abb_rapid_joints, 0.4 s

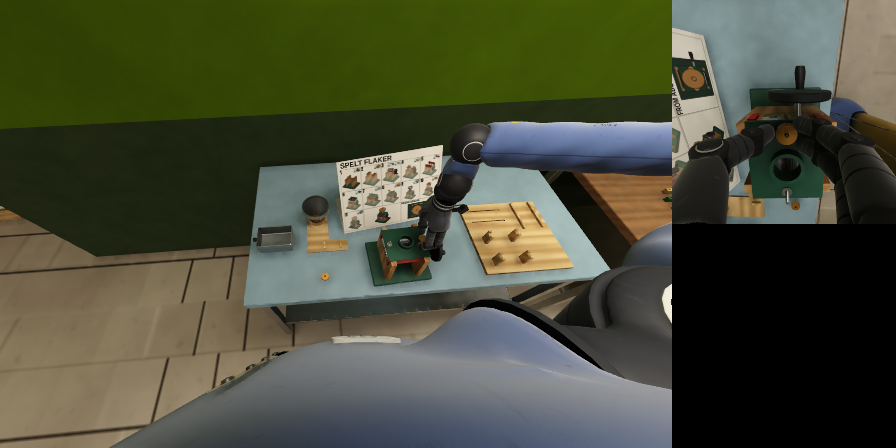R joints 73 71 -96 132 -78 -19 -21, 472 -392 169, 0 -1 -100, -99 16 0, 25, tips 0 -23 176, 15 21 178, -15 27 178. Torso joints 920. Base. Camera 124 -24 888, 53 -11 -84, -20 -98 0
MoveAbsJ [73.4,70.8,-95.7,132.3,-78.1,-19.0,-21.1], vmax, fine, tool0;
g_MoveTo 24.7;
Set_thumb [0.0,-23.4,176.3];
Set_index [15.2,20.7,177.5];
Set_middle [-15.2,26.9,178.2];
Set_torso [919.9];
Set_base [0.0,0.0,0.0];

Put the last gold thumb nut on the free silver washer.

MoveAbsJ [73.7,70.9,-95.5,132.6,-78.6,-18.6,-20.8], vmax, fine, tool0;
g_MoveTo 26.6;
Set_thumb [0.0,-25.4,176.3];
Set_index [15.2,22.7,177.6];
Set_middle [-15.2,24.6,178.2];
Set_base [0.1,0.0,0.0];
